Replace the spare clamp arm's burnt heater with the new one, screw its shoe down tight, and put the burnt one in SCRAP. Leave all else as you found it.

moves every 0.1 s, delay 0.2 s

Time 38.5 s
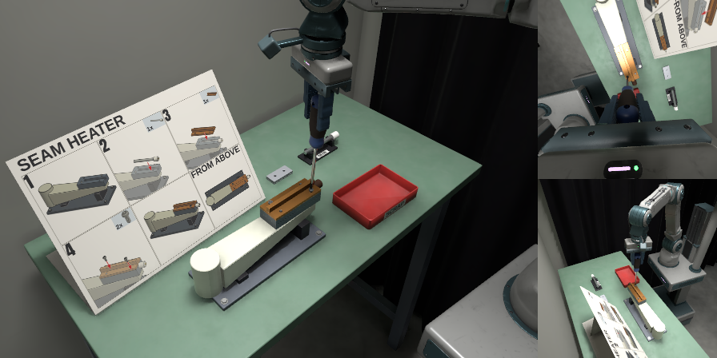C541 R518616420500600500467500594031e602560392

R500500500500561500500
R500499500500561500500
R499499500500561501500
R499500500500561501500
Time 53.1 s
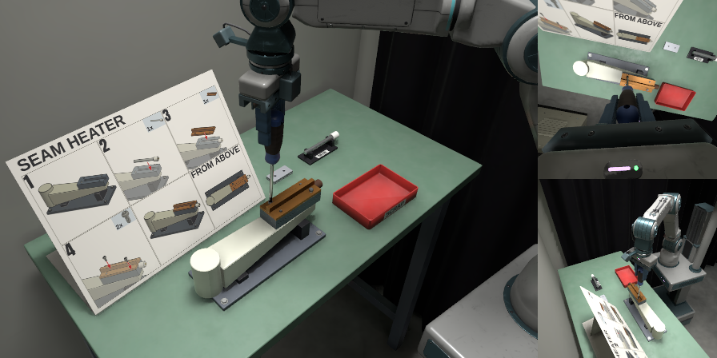C541 R499618412500600500540500592031e585567394

R500503501500437500500
R499503501500437499500
R499503501500438499500
R500503501499438499500e501504514
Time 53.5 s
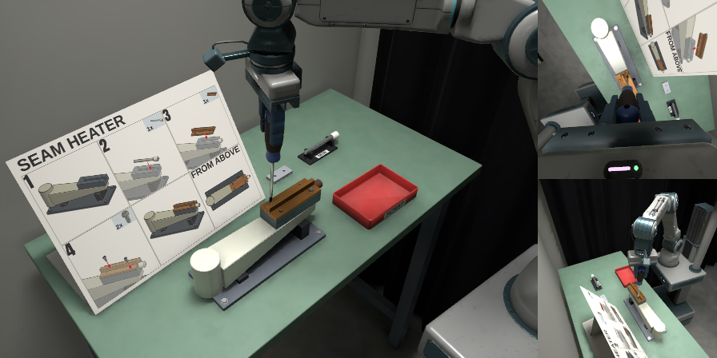C541 R499618412500600500453500588031e586567397

R500503501499438500500
R500503501499437500500
R499503500500437499500
R499503500500437499500
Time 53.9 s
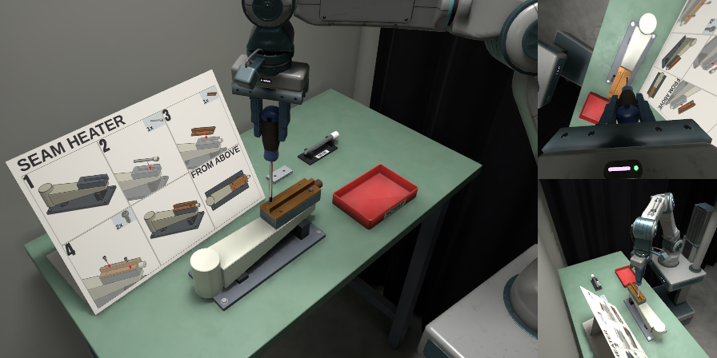C541 R499618412500600500402500519031e586568402

R499503501499442499500
R500503501499463500500
R500503501500485500500
hold
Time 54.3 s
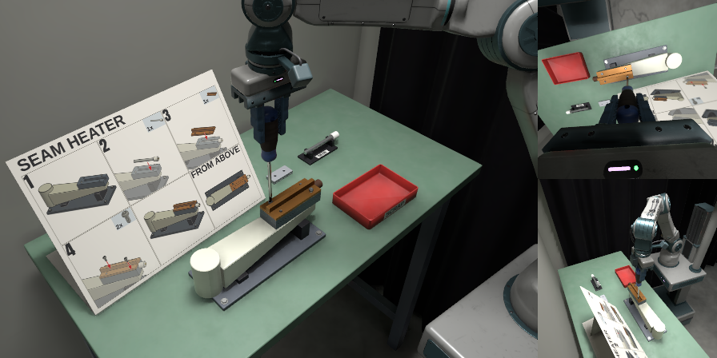C541 R498618412500600501423501437031e585570406

hold
R500500500500487499500
R500497500500480500500
R500496500500506500500
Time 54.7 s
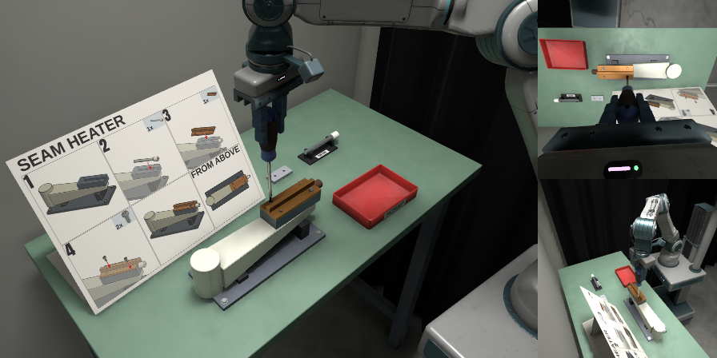C541 R498618412500600500431500427031e586570407

R501497500500540500500
R501499499500557500500
R501500500500560500500
R501499500500561500500
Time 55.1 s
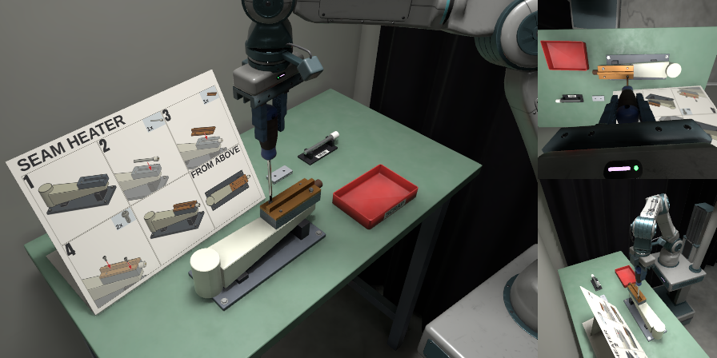C541 R498617412501600500423501436031e585570406

R501500500500561500500
R501499499500561500500
R501499499500561500500
R500500499500561500500
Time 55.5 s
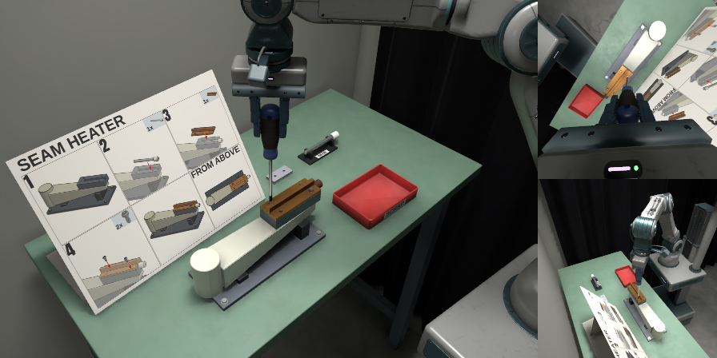C541 R498617412501600500402501520031e585568402

R500500500500561500500
R500500500500561500500
R500499500500561500500
R500499500500561500500
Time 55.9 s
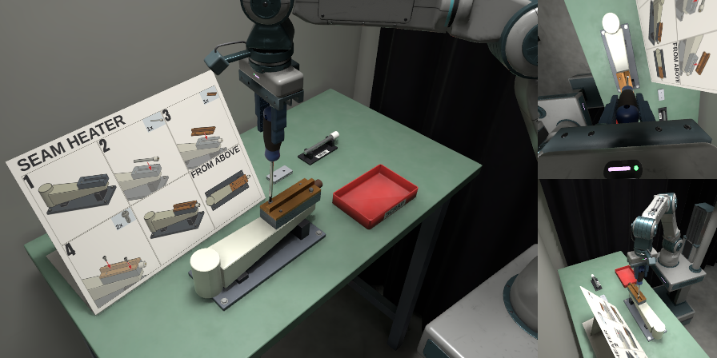C541 R499617412500600499454501589031e585567398

R500499499500561500500
R500500499500561500500
R499500500500560500500
R499499501500560500500
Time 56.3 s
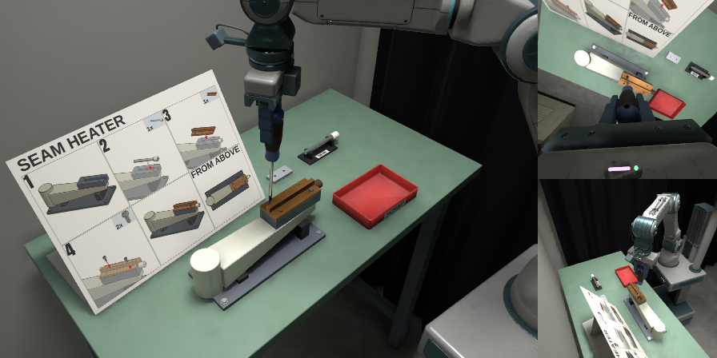C541 R499617412500600500541500591031e584567394

R499499501500561500500
R500500500500561500500
R500500500500561500500
R500500501500561500500
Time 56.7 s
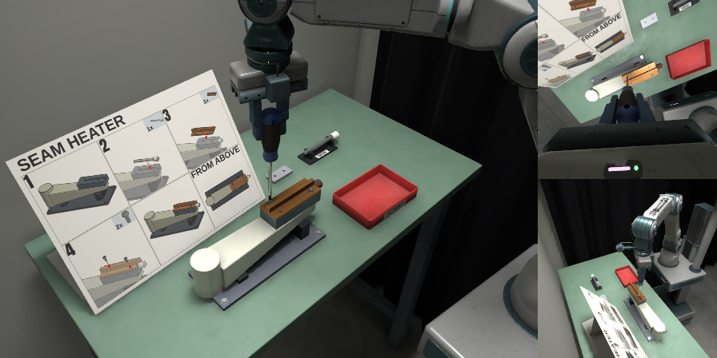C541 R498616412500600500597500526031e583567391

R500501501500559500500
R500503501500549500500
R501505500500532500500
R501504500501495500500
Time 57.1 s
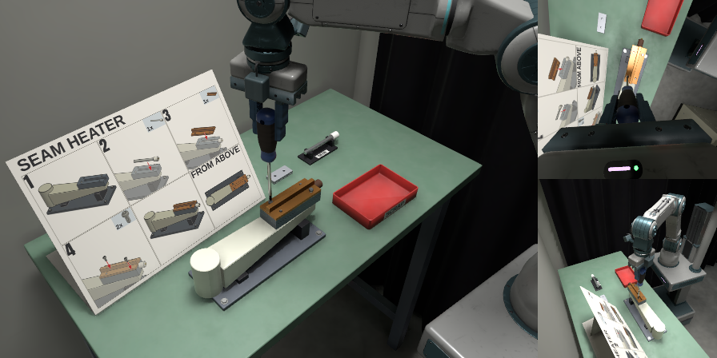C541 R498617412500600500581500442031e582567388

R500503500501459500500
R500503500500442499500
R500503501500438499500
R500503500500437500500
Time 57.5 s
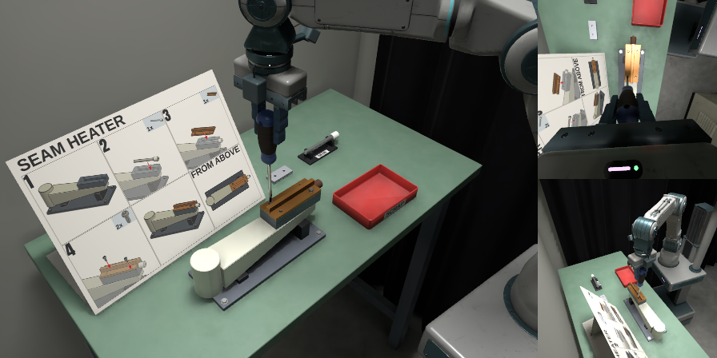C541 R499617411499600501581501442031e583566388

R500503500500438500500
R500503500500438500500
R500503500500438500500
R499503500500437500500
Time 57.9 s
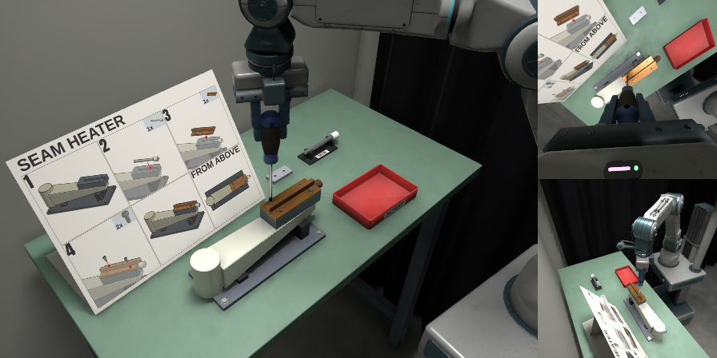C541 R499617412500600500596500527031e584567391

R499503501500437500500
R499503501500437500500
R500503501500438500500
R500503501500438500500
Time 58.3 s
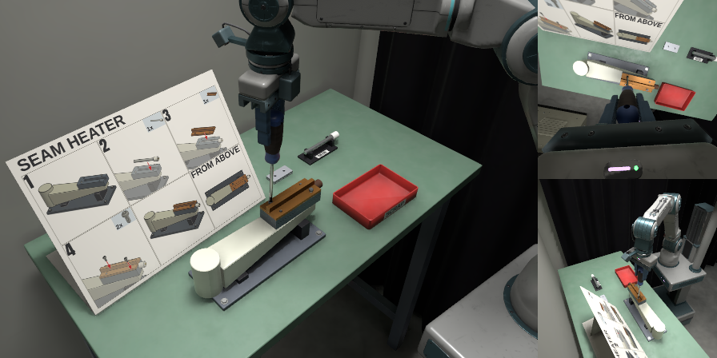C541 R499617412500600500539500592031e584567394

R500504501499437500500
R500504501499437500500e502503514
R499504501500438500500
R499504501500438499500
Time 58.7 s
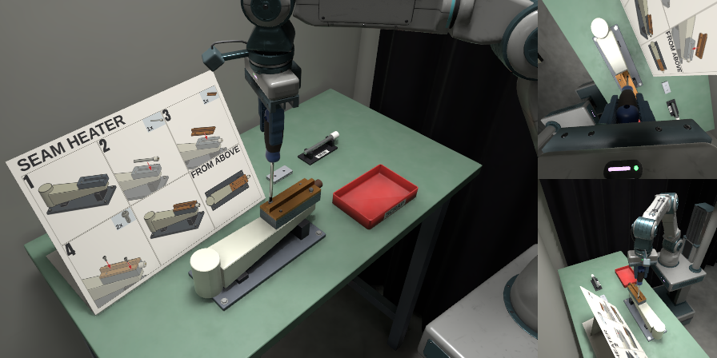C541 R499617412500600500453500588031e585567397

R499503501500437499500
R500503501499437500500
R500503501499438500500
R499503500500438499500
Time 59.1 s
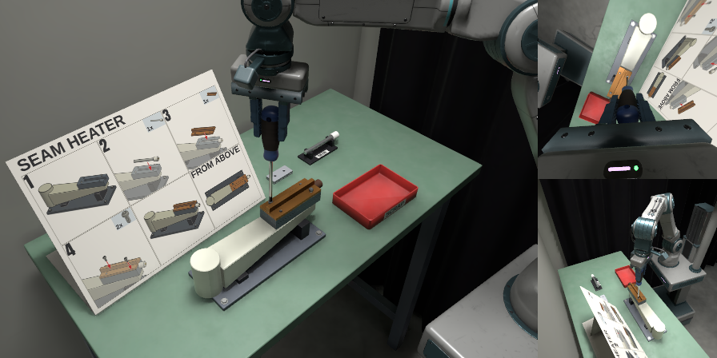C541 R498617412500600501402500518031e585569402

R499503500500442499500
R500503501499462499500
hold
hold
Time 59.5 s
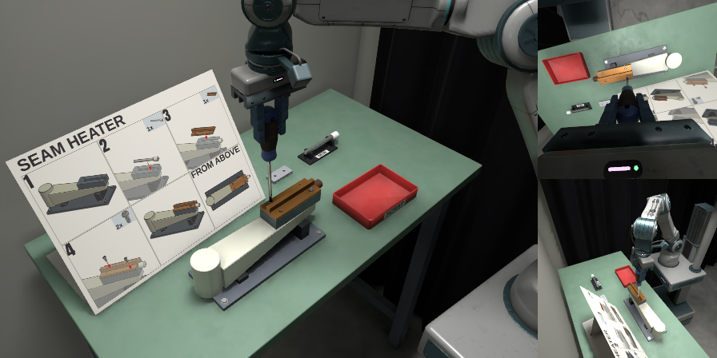C541 R498617412500600501422501437031e585570406

hold
R499500500500486500500
R499496501500480500500
R500496501500506500500
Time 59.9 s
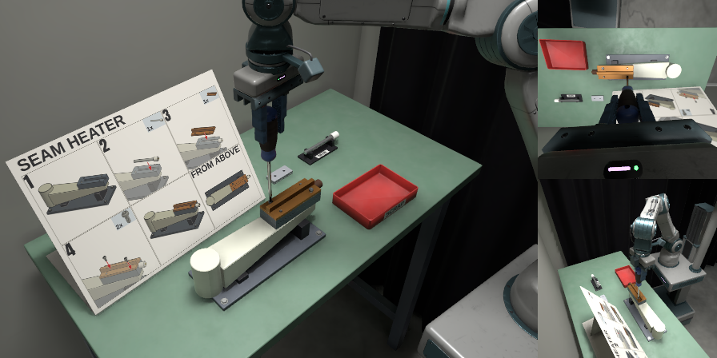C541 R498617412500600500431500428031e586570407

R501498500500540500500
R501499499500557500500
R501499500500560500500
R501499500500561500500
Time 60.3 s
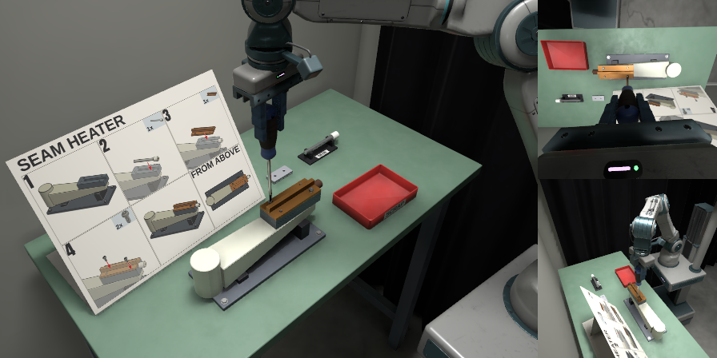C541 R498617412500600500423500436031e585570407

R501500499500561500500
R500500499500561500500
R501500499500561500500
R500500499500561500500
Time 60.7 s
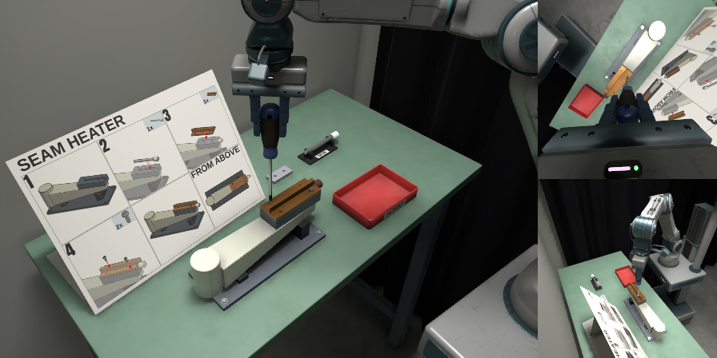C541 R498616412500600500402500520031e585569402

R500499500500561500500
R500499500500561500500
R500499499500561500500
R500500499500561500500
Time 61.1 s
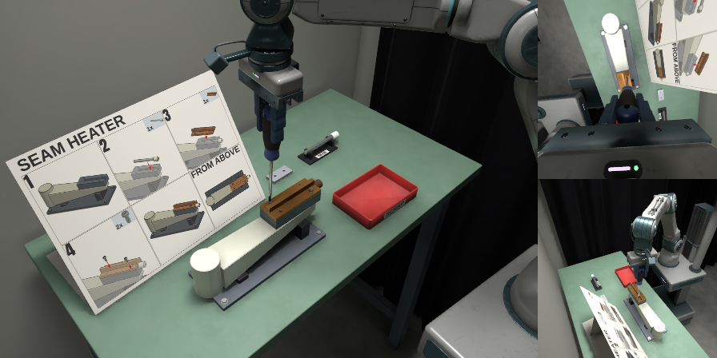C541 R498617412500600500454500589031e585568398

R500500499500561500500
R500500500500561500500
R500499500500560500500
R500499500500560500500
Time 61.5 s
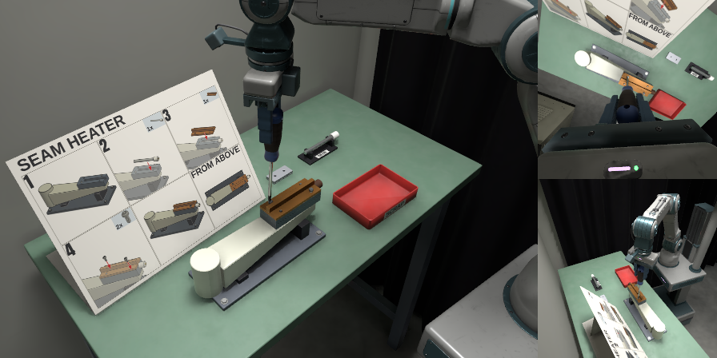C541 R499616412500600500541500591031e584567394

R500500500500561500500
R499500501500561500500
R499500501500561500500
R500500501500561500500
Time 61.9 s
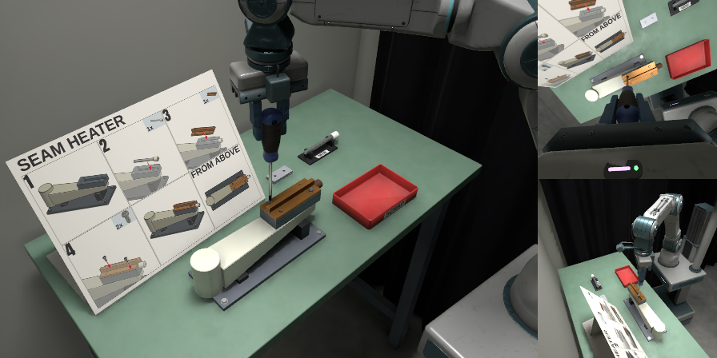C541 R499616412500600500597500526031e583567391

R500500500500559500500
R500503500500549500500
R500506500500532500500
R500505501501495500500
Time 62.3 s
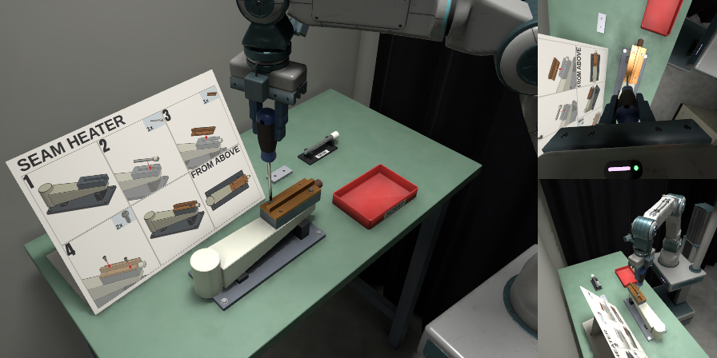C541 R498617412500600500581500442031e582567388

R500504500500459500500
R500503501500442500500
R500503501500438500500
R500503500500437500500
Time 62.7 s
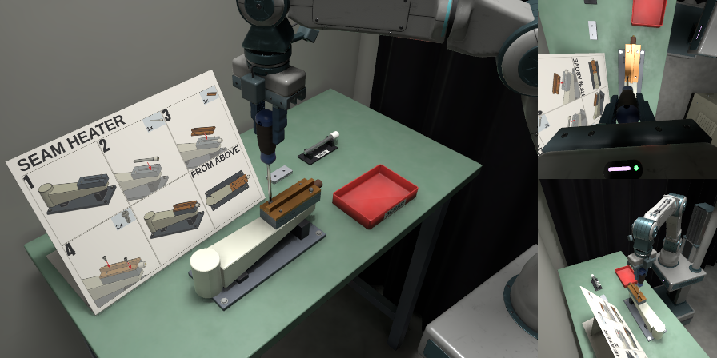C541 R498617411500600500581500442031e582567388

R500503500500438500500
R500503501500438500500
R500503501500438500500
R500503500500437500500
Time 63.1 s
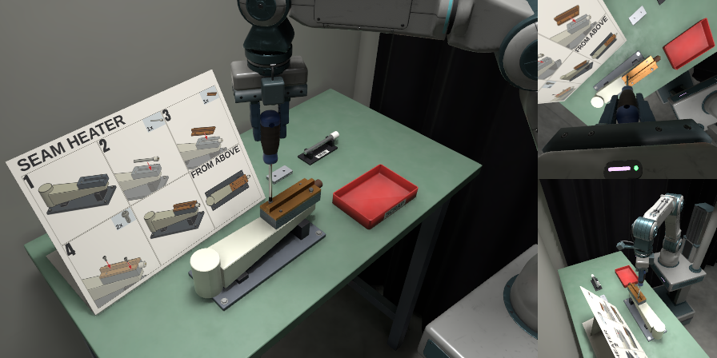C541 R499617412500600500596500527031e583567391

R500503500500437500500
R500503501500438500500
R500503501499438500500
R500503501499437500500
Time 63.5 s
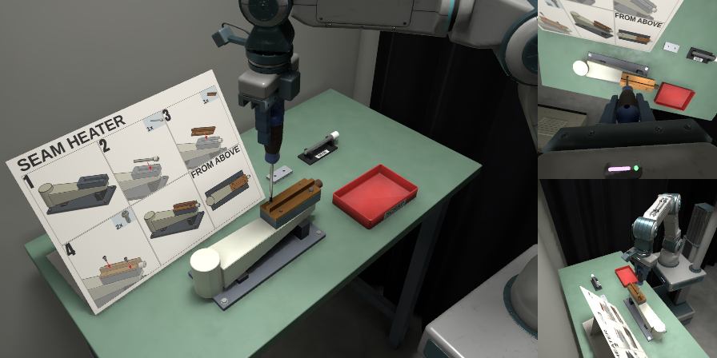C541 R499617412500600500539500592031e584567394

R499503501500437500500
R499504501500438500500
R499504501499438500500e502503514
R500504501499437500500
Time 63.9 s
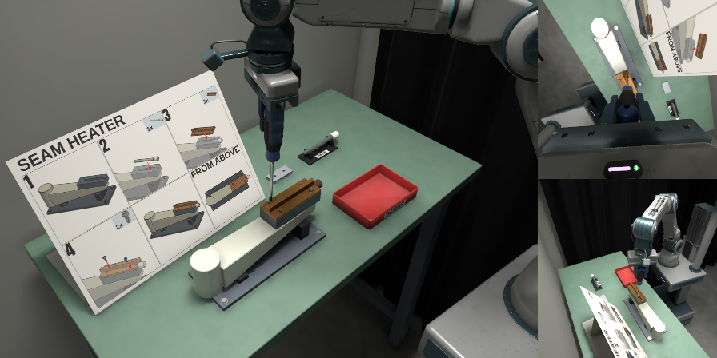C541 R499617412500600500453500588031e585567397

R500504501499437500500
R499504501500438500500
R499504500500438499500
R499504501499438499500
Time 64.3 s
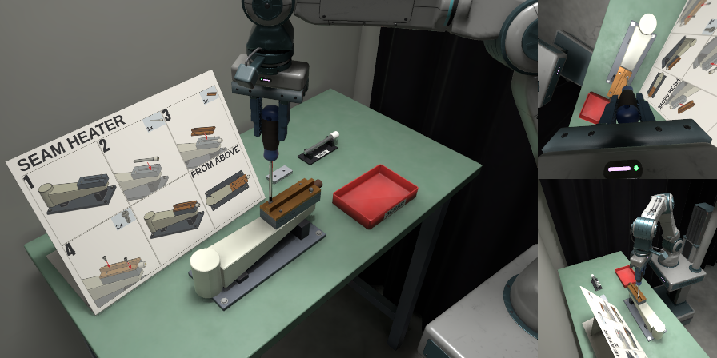C541 R498617412500600500402500518031e586568402

R499504501499442499500
R500504501499462500500
R500504500500484500500
hold
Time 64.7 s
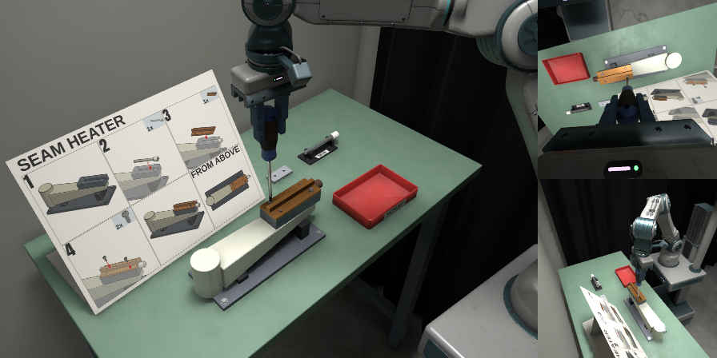C541 R498617412500600500422501437031e585570407

hold
R499500501500487499500
R499497501500480499500
R500496501500506500500
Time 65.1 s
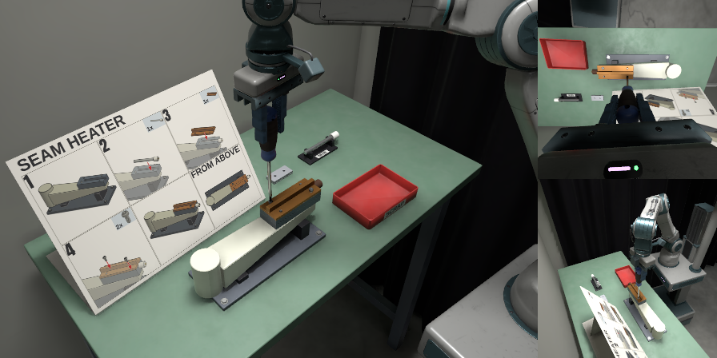C541 R498617412500600501431501427031e586570407

R502497500500540501500
R502498499500557501500
R501499500500561500500
R500500500500561500500
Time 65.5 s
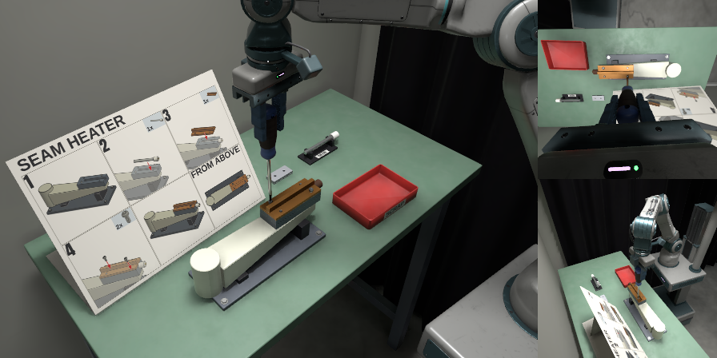C541 R498616412500600500423501436031e585570406

R500500499500561500500
R501499499500561500500
R501499500500561500500
R500500500500561500500
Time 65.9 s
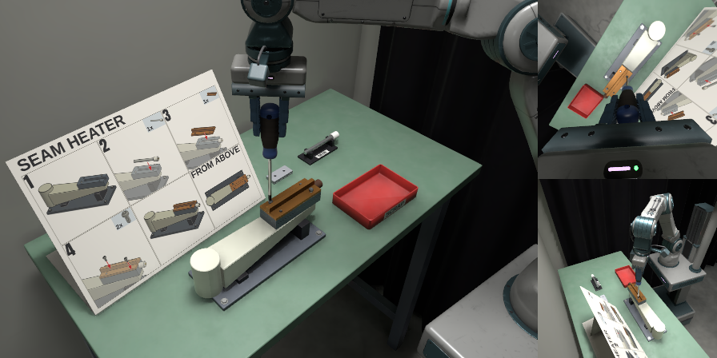C541 R498616412500600500402500520031e585569402

R500500500500561500500
R500499499500561500500
R500499499500561500500
R500499500500561500500
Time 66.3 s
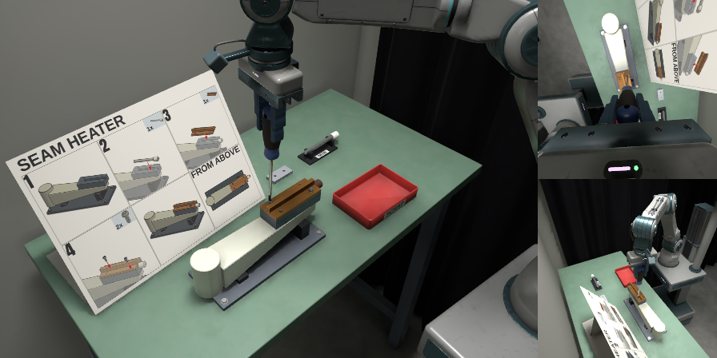C541 R498616412500600500454500589031e585568398

R500500500500561500500
R500500500500561500500
R499500499500560500500
R499500500500560500500
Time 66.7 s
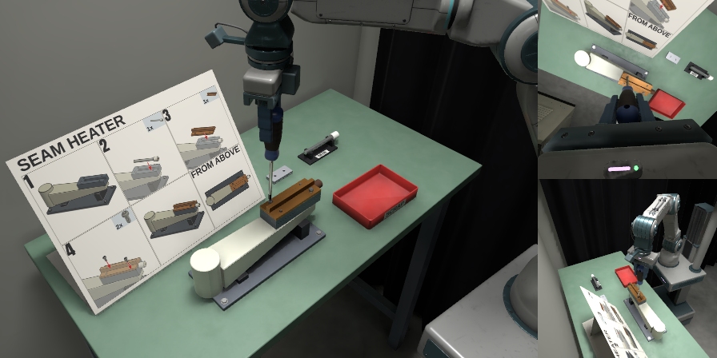C541 R499616412500600500541500591031e584567394

R500500500500561500500
R500500501500561500500
R500499500500561500500
R500499501501561500500
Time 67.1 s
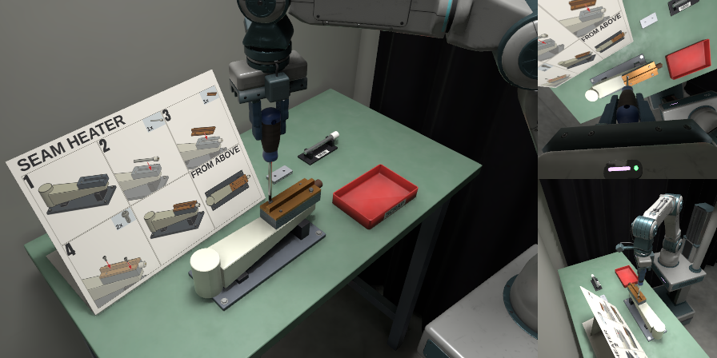C541 R498616412500600500597500526031e583567391

R500500501501559500500
R500503501500549501500
R500506500500532501500
R500505500500495500500
